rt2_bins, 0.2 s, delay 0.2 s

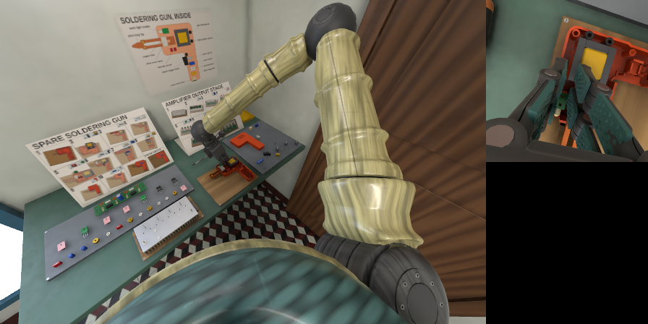R 681 -204 856, 9 -34 -94, -97 -25 0, 12. Base. Head -27 47. Camera 122 -36 1454, 61 -30 -73, -45 -89 0

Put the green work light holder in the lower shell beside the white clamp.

0 128 128 128 128 128 128 193 128 128 128 128 128
